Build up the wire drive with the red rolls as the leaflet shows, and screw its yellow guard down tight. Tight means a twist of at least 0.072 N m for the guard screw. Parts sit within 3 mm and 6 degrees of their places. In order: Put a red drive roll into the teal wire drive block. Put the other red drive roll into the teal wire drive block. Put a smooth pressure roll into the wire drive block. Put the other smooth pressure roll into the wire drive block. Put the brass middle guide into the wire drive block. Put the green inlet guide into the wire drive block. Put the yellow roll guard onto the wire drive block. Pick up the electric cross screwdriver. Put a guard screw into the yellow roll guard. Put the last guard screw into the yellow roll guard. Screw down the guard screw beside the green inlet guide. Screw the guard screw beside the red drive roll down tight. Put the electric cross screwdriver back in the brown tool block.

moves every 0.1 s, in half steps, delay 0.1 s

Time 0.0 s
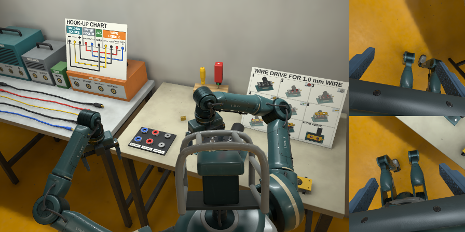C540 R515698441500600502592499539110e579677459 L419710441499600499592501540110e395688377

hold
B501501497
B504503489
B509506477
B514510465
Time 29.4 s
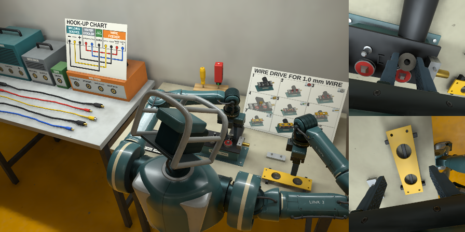C540 R600735444501600498459499409077e621697374 L546738495499600500591501460029e471686501

hold
hold
hold
L500498498500500500508
hold
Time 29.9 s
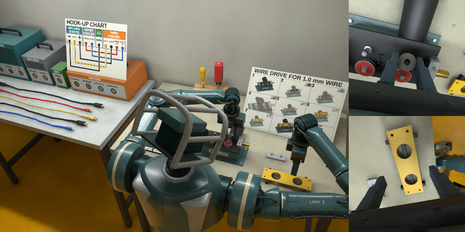C540 R600734444501600498459499409077e621697374 L546737495499600500591501460029e471686501

L499498496
hold
L497498495
L497496495
hold
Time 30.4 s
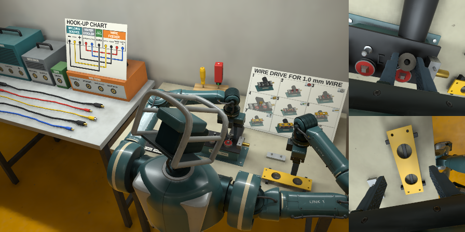C540 R600734445501600498459499409077e621697374 L546737495499600500592501460030e470685501

L496496493
hold
hold
L497498495498500502508
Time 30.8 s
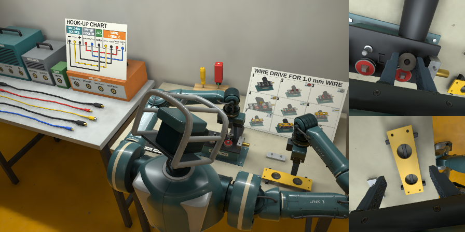C540 R600735445501600498459499409077e621697374 L546737495499600500592501460030e470685501

hold
hold
hold
hold
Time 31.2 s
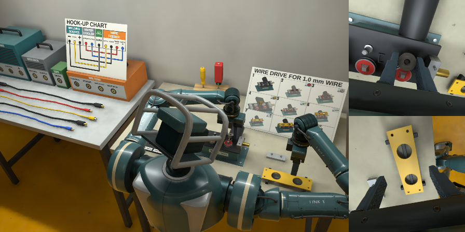C540 R600734445501600498459499409077e621697374 L546737495499600500592501460030e471685501

hold
hold
hold
hold
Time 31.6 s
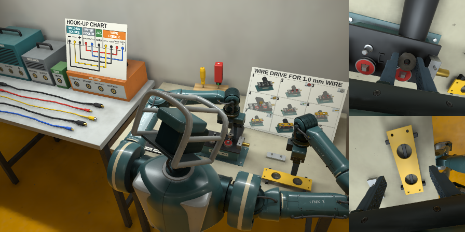C540 R600734445501600498459499409077e621697374 L546737495499600500592501460030e471685501

hold
hold
L497498495
hold
L496498493
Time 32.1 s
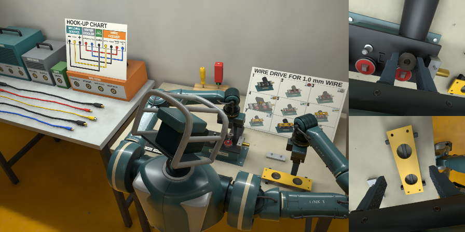C540 R600735445501600498459499409077e621697374 L546737495499600500592501460030e470685501

hold
L496498493
hold
hold
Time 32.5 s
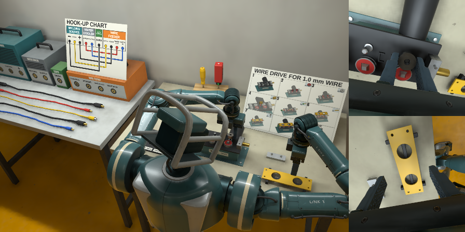C540 R600734445501600498459499409077e621697374 L546737494499600500592501460030e470685501

hold
hold
hold
hold
